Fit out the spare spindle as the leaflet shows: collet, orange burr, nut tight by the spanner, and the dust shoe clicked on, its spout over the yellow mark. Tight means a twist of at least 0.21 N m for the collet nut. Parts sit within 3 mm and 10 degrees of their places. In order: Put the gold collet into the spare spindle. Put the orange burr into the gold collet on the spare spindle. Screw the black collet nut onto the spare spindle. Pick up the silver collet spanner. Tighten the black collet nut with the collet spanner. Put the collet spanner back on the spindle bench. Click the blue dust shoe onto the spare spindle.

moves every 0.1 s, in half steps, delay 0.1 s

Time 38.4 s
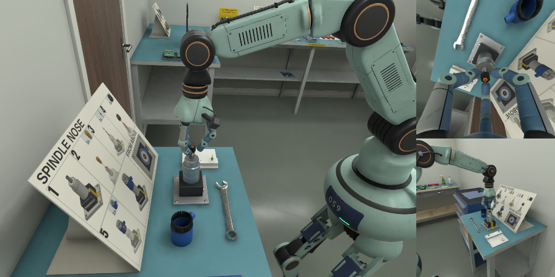C533 R495597393500600499402500483025t500480646i517510647m482510647e579512401

R500500500502386499500
R500500500502388499500
R500500500501386502500
R500500500501384502500
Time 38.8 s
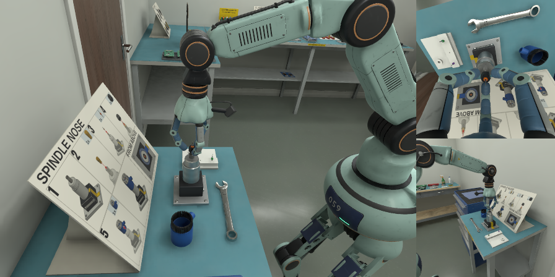C533 R495597393501600500450500414025t500480646i517510647m482510647e579513401

R500500500500386500500
R500502500500386500500
R500500500501384502500
R500498500501388502500
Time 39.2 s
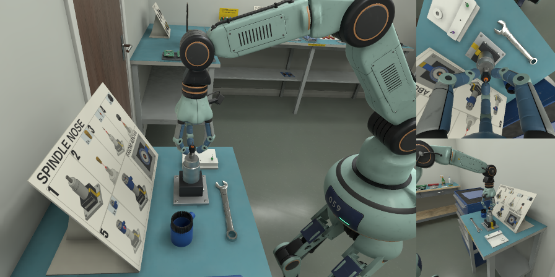C533 R495597393501600499535499406025t500480646i517510647m482510647e579513401

R500500500501388502500
R500502500501392502500
R500500500500434500500
hold
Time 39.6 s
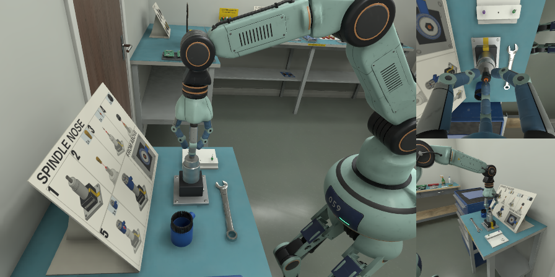C533 R495597393500600500594500465025t500480646i517510647m482510647e579512401

R500500500500498500500
hold
Rt500505500i495498500m505497499
hold
Rt500505500i495497500m505497500
